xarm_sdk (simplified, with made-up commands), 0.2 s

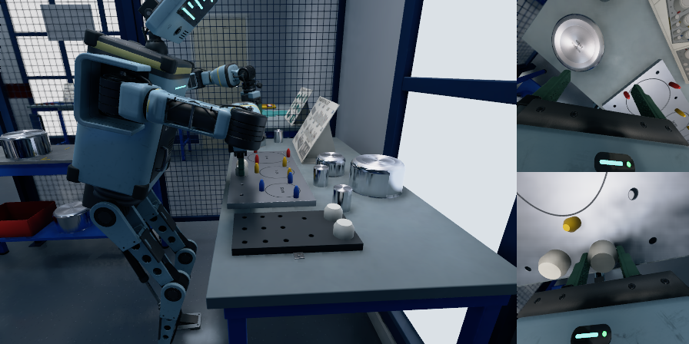R 345 4 43, 1 0 -100, -1 -100 0, 48. L 411 465 188, 14 10 -99, 57 -82 0, 110. Base. Camera 361 -1017 406, 4 94 -34, 100 -5 -1
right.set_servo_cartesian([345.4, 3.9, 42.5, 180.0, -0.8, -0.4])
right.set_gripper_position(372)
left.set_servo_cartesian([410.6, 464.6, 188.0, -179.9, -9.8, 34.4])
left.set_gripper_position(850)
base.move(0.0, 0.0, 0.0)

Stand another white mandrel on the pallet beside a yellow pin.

right.set_servo_cartesian([345.4, 4.0, 35.5, 179.9, -0.7, -0.4])
right.set_gripper_position(296)
left.set_servo_cartesian([410.8, 464.4, 188.2, -179.9, -9.8, 34.4])
base.move(0.0, -0.1, 0.0)
